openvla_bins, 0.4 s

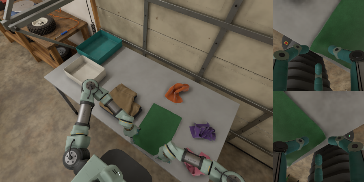R 168 423 1009, -7 48 87, -28 83 -48, 49, tips 0 -33 146, 28 17 146, -28 17 147. L -24 317 1079, 15 62 77, 82 -51 25, 49, tips 0 33 146, 28 -16 146, -28 -16 146. Base. Camera 1959, 0 -56 -83

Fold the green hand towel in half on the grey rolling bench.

122 135 137 114 155 152 89 128 128 128 128 128 128 128 128 128 130 144 131 134 79 93 88 128 128 128 128 128 128 128 128 128 128 128 128
